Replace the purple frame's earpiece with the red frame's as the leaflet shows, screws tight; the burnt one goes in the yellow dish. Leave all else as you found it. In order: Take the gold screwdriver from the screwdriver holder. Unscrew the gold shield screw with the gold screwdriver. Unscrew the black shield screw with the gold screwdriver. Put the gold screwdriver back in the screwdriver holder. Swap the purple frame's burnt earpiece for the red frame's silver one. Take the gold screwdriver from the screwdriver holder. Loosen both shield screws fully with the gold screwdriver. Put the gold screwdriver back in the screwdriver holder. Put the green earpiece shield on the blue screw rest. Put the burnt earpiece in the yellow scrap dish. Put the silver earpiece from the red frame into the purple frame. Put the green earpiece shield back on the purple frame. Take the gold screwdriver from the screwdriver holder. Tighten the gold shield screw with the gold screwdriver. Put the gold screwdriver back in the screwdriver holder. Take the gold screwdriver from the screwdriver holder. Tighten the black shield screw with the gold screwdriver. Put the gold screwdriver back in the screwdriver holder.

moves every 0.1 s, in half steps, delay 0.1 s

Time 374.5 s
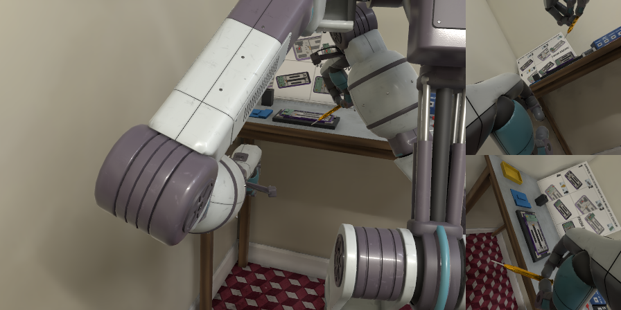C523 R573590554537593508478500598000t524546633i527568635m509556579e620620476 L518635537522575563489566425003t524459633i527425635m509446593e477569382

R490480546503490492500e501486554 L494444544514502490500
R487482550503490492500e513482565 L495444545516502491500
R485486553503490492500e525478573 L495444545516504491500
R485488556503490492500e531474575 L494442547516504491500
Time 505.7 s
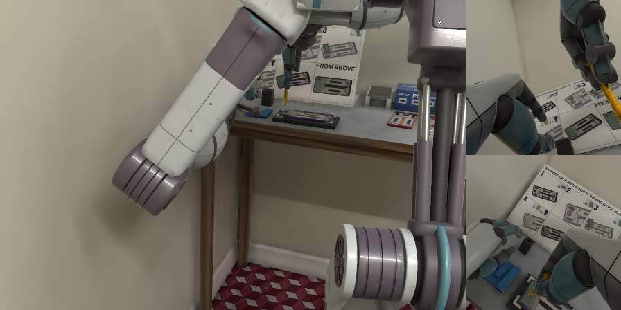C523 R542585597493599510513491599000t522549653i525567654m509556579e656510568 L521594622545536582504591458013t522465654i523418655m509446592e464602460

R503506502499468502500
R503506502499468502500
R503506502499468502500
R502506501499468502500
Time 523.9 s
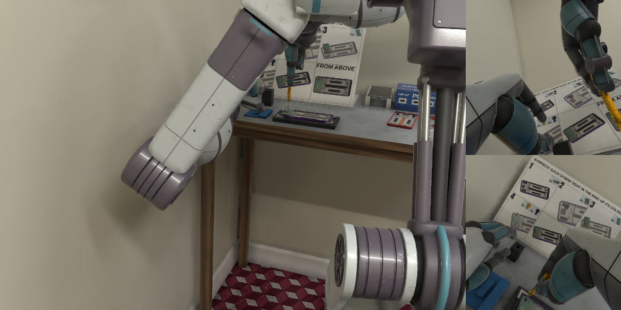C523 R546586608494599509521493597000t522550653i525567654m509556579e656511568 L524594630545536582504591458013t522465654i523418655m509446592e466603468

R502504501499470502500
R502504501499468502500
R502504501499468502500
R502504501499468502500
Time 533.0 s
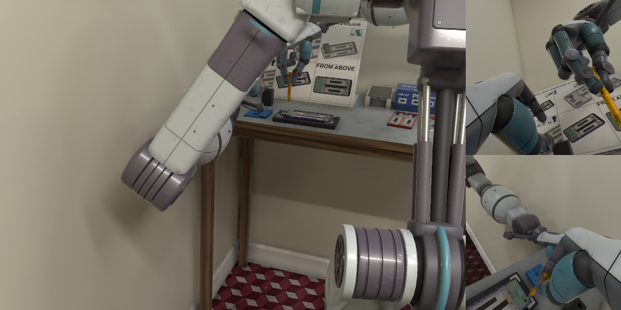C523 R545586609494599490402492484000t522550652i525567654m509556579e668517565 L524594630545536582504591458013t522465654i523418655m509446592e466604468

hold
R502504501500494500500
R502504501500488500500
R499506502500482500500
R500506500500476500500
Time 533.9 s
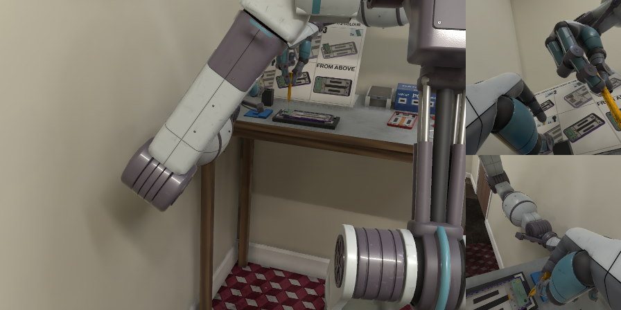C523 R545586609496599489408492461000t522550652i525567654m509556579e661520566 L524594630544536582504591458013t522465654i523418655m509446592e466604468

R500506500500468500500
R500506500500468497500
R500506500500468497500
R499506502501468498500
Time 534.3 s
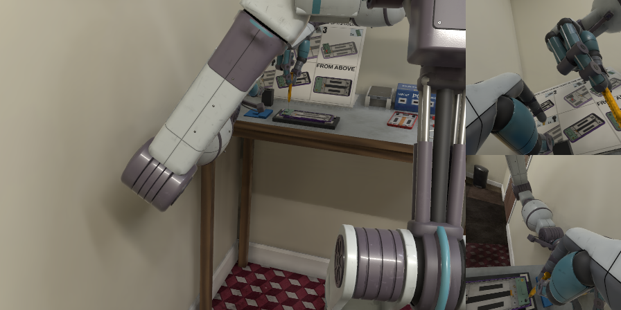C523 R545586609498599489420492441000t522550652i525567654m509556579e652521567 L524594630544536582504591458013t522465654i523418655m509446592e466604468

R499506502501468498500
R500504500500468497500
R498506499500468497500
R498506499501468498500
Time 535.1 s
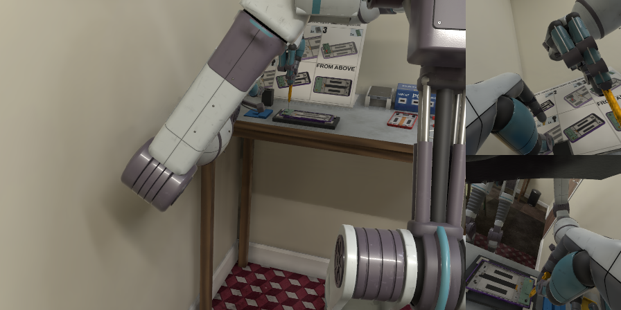C523 R545586608503599489456492411000t522551652i525567654m509556579e633520568 L524594630544536582504591458013t522465654i523418655m509446592e466604468

R499506502501468498500
R500506500501468498500
R498506499501468498500
R500506500501468498500
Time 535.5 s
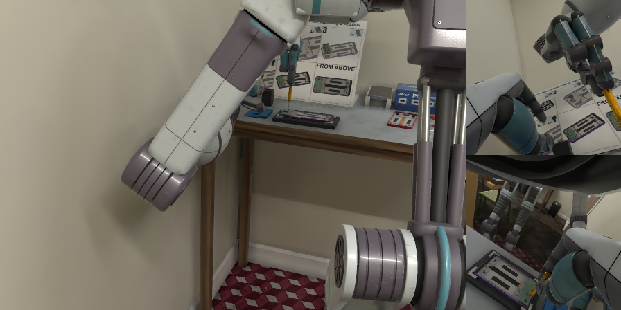C523 R545586608506599491478492403000t522551652i525567654m509556579e624519568 L524594630544536582504591458013t522465654i523418655m509446592e466604468

R500506500500468497500
R500506500501468498500
R500506500501468498500
R502506501501468498500
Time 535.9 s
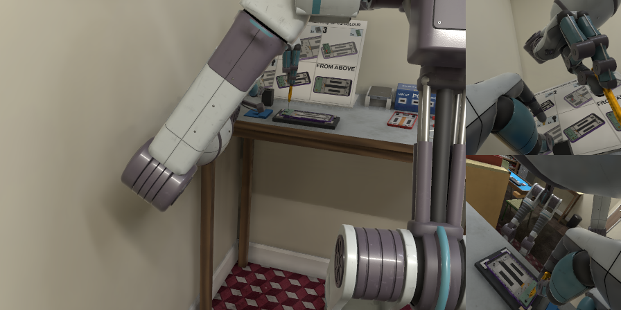C523 R545586608508599493501493400000t522551652i525567654m509556579e617518567 L524594630544536582504591458013t522465654i523418655m509446592e466604468

R502504501501468498500
R500504500500468500500
R498504499500468500500e472484495
R500504500501468498500e473474496
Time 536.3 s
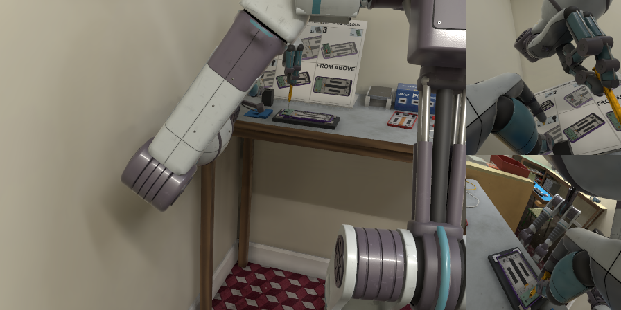C523 R545586608509599495524493403000t522551652i525567654m509556579e611516566 L524594630545536582504591458013t522465654i523418655m509446592e466604468

R500504500501468498500
R500504500501468498500e481478499
R500504503501468498500
R500504500500468500500e487480498
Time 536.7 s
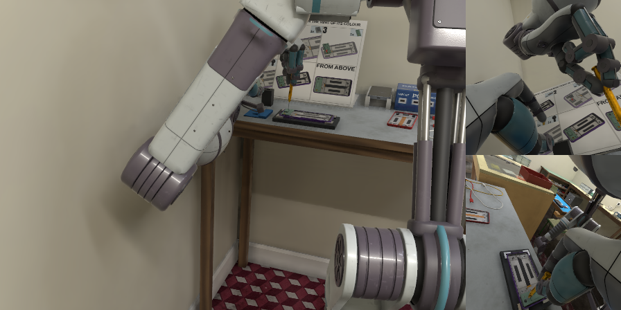C523 R546586608510599497546493412000t522551652i525567654m509556579e607511566 L524594630545536582504591458013t522465654i523418655m509446592e466604468

R498504499500468500500
R499506502500468500500t504515495i503483494
R500506500500468500500
R502506501501468498500
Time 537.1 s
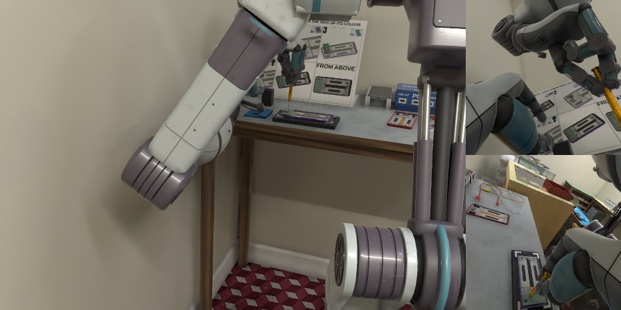C523 R545586608510599500566493425000t522551652i525568654m509556579e605507565 L524594630545536582504591458013t522465654i523418655m509446592e466603468

R502506501500468500500
R500506500500470500500e509498504
R502506501500470500500
R502506501500468500500e512502504
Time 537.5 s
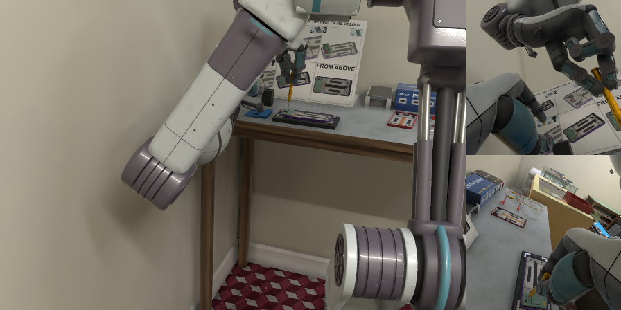C523 R546586608510599502581493442000t522550653i525567654m509556579e606505565 L524594630545536582504591458013t522465654i523418655m509446592e466604468

R502504501500470500500
R500504500500474500500e513504502
R500504500502480501500
R500504500500486500500
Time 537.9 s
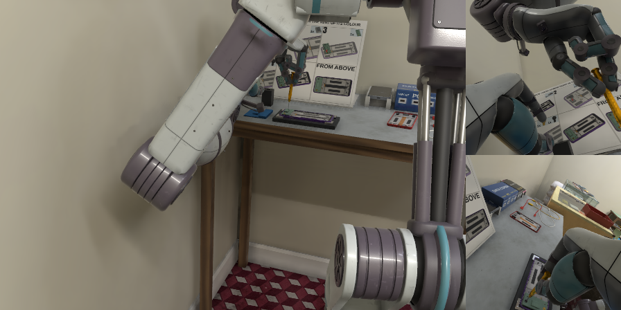C523 R546586608510599504592493462000t522550653i525567654m509556579e608505566 L524594630545536582504591458013t522465654i523418655m509446592e466604468

hold
hold
hold
hold
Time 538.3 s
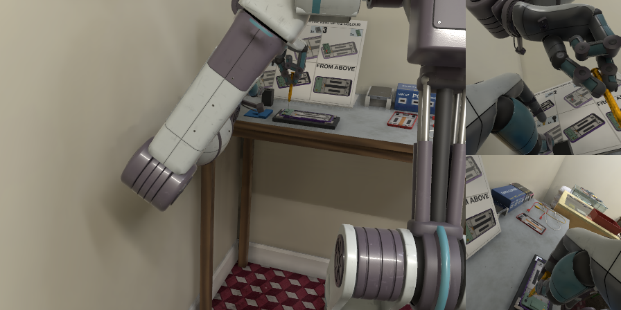C523 R546586608509599505594493467000t523550653i525567654m509556579e609504566 L524594630545536582504591458013t522465654i523418655m509446592e466604468

hold
hold
hold
hold
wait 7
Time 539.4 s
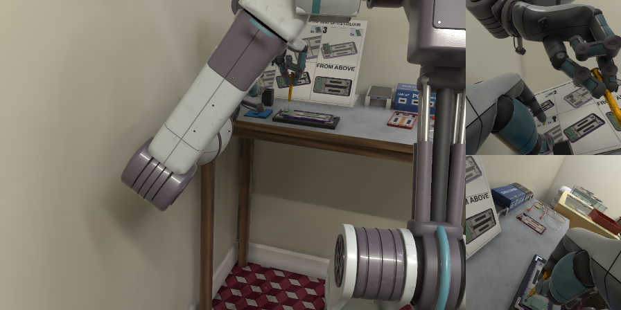C523 R546586608509599505594493467000t523550653i525567654m509556579e609504566 L524594630545536582504591458013t522465654i523418655m509446592e466604468

hold
R500502500502494501500e506508502
R500502500502488501500
R502502501500482500500e512506504
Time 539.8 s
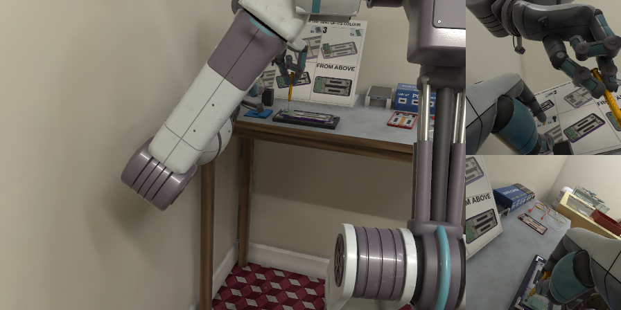C523 R546586608509599505595493470000t523550653i525567654m509556579e610505566 L524594630545536582504591458013t522465654i523418655m509446592e466604468

R502502501500478500500e517510504
R500502500500472500500t502516494i503483493e521510505
R502502501500470500500e522508503
R502504501500470500500e524512504
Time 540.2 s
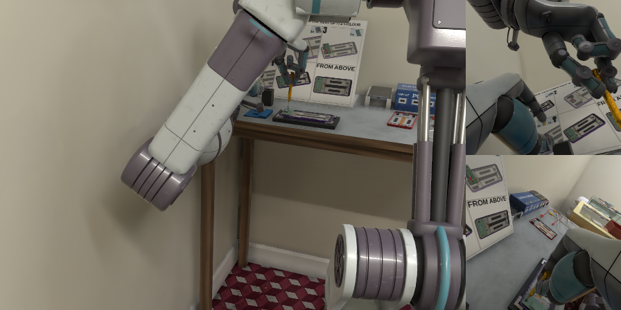C523 R546587608508599507599493488000t523550653i525567654m509556579e613506567 L524594630545536582504591458013t522465654i523418655m509446592e466604468

R500500500502468501500e527512504
R501502498502468501500e529516503
R502500501500468500500e529514503
R502502501500470500500e528516505
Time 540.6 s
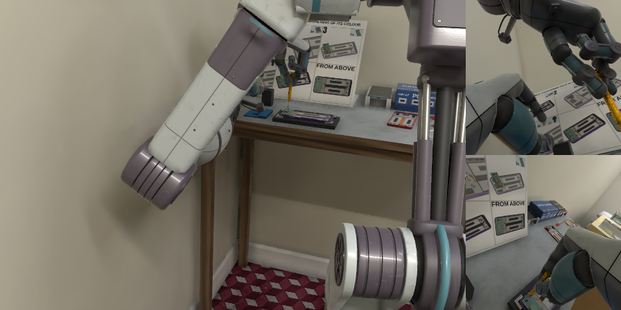C523 R546587608506599508599493512000t522550653i525567654m509556579e618509568 L524593630545536582504591458013t522465654i523418655m509446592e466603468

R500500500500470500500e531518505
R500500500502468501500e530516502
R502500501502468501500
R502500501502468501500e530506502
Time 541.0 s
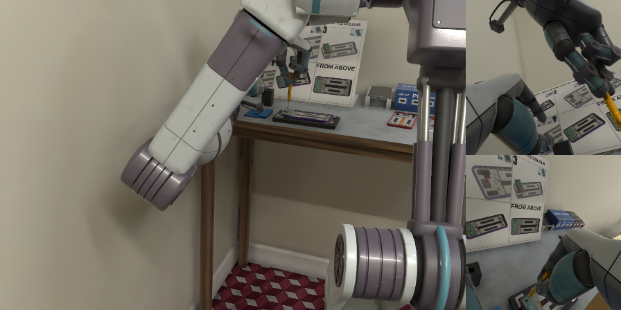C523 R546587609504599510594493535000t522550653i525567654m509556579e625512569 L524594630545536582504591458013t522465654i523418655m509446592e466604468

R502500501500470500500e533520501
R500500500500470500500
R500500500500468500500e533510501
R502500501502468501500e539520500
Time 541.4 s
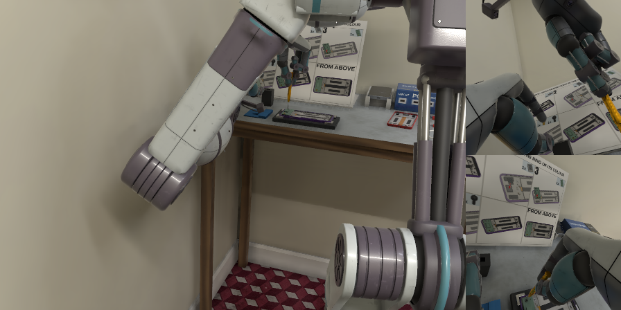C523 R546587609502599510583493555000t522550653i525567654m509556579e631513569 L524594630545536582504591458013t522465654i523418655m509446592e466603468

R502502501502470501500e539514500
R502500501500470500500e537508499
R500500500499468502500
R500500500499468502500
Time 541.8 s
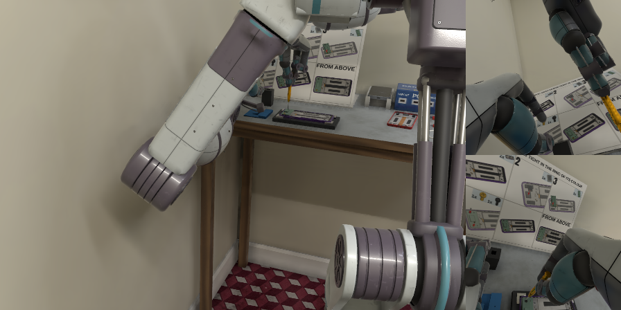C523 R546587609499599510568493573000t522550653i525567654m509556579e639516569 L524594630545536582504591458013t522465654i523418655m509446592e466604468

R500500500502468501500
R500500500502470501500
R502500501499470502500
R502500501499468502500
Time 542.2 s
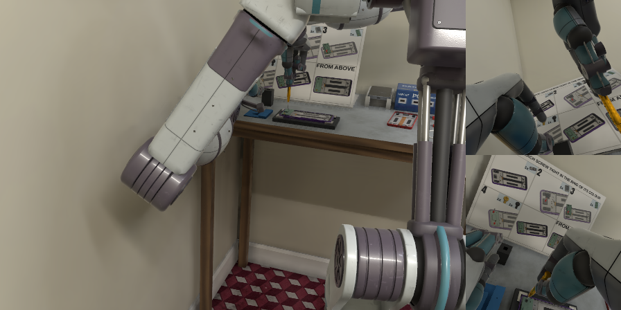C523 R546587609497599510549493587000t522550653i525567654m509556579e646513569 L524594630545536582504591458013t522465654i523418655m509446592e466604468

R502500501500468500500e539494496
R502500501500470500500
R500500500500468503500e542512493
R502500501500468503500
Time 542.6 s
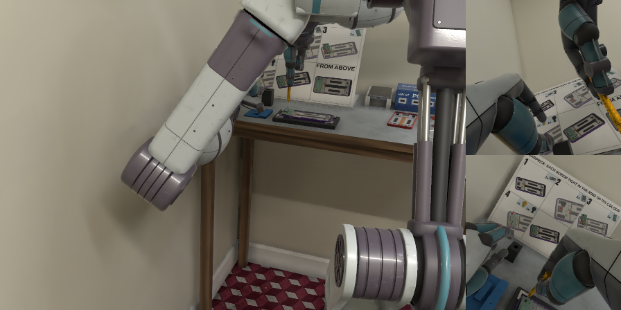C523 R546587609494599509524493597000t522550653i525567654m509556579e655512568 L524594630545536582504591458013t522465654i523418655m509446592e466604468

R502500501499468502500
R502500501499470502500
R500500500499470502500
R500500503500468503500
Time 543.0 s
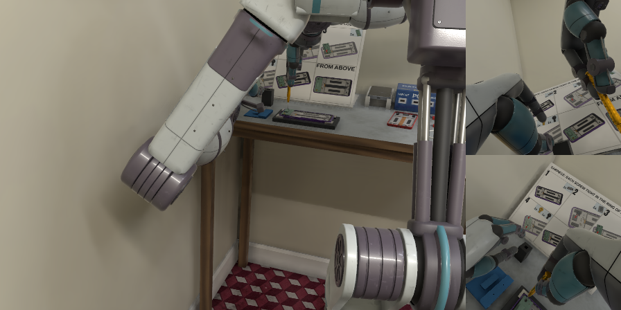C523 R546587609493599507504493600000t522550653i525567654m509556579e661511567 L524594630545536582504591458013t522465654i523418655m509446592e466604468

R500500503500468503500
R503502502499470502500
R500502500499468502500
R502500501500468500500
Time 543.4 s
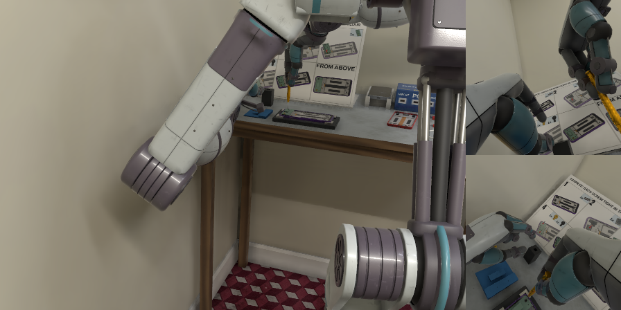C523 R546587609491599505480493598000t522550653i525567654m509556579e668509565 L524594630545536582504591458013t522465654i523418655m509446592e466604468

R502500501500470500500
R502502501499470502500
R500500503499468502500
R500500503499468502500
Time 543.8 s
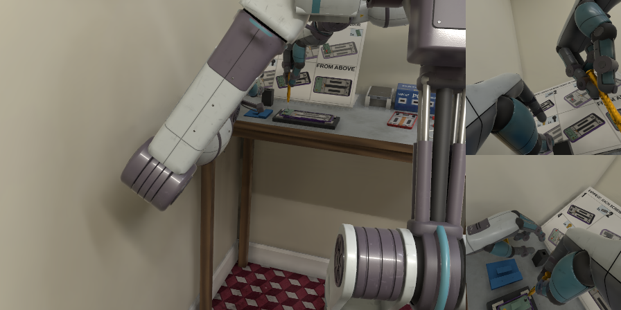C523 R546587609490599503458493590000t522550653i525567654m509556579e673507564 L524594630545536582504591458013t522465654i523418655m509446592e466604468

R500500503499470502500
R502500501499472502500
R500500500499474502500
R500500500499480502500
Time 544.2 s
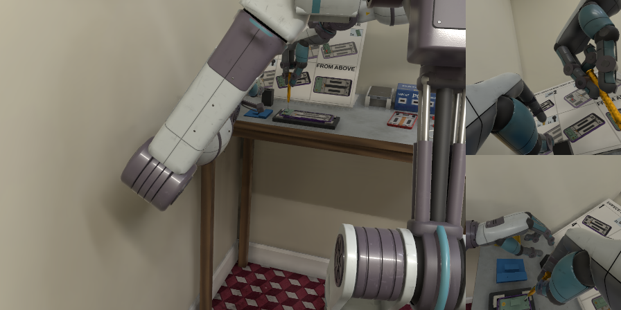C523 R546587609489599501439493579000t522550653i525567654m509556579e677504563 L524594630545536582504591458013t522465654i523418655m509446592e466604468

R500500503499486502500
hold
R500500500500498500500
hold
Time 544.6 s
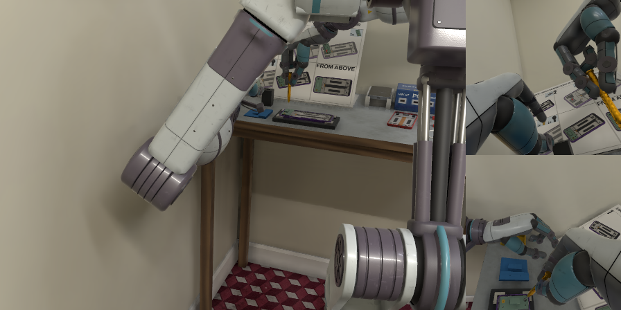C523 R546587609489599499432493573000t522550653i525567654m509556579e677502563 L524594630545536582504591458013t522465654i523418655m509446592e466604468

hold
R500498500
R500494500
R500494500
R500494500
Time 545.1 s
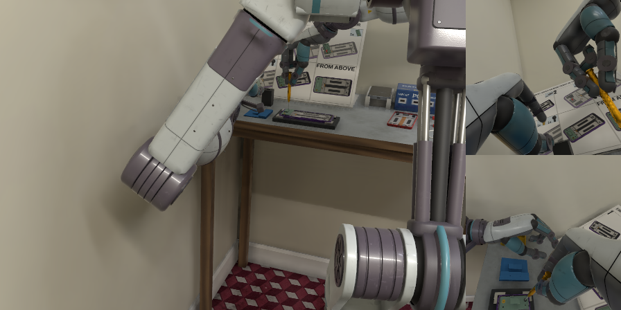C523 R546586609489599499432493573000t522550653i525567654m509556579e677502563 L524594630545536582504591458013t522465654i523418655m509446592e466604468

hold
R500496500
hold
hold
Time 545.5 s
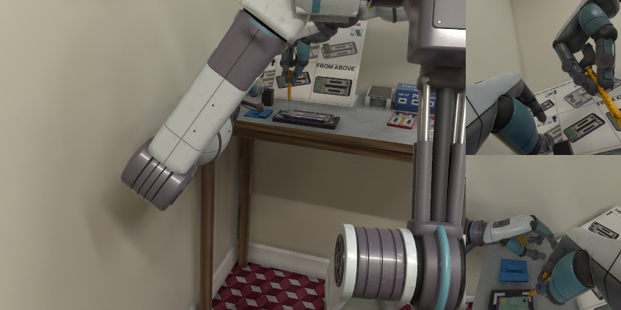C523 R546585609489599499432493573000t522550653i525567654m509556579e677501563 L524594630545536582504591458013t522465654i523418655m509446592e466604468

hold
R500498500
R500496500
R500494500500508500500
R500496500500518500500
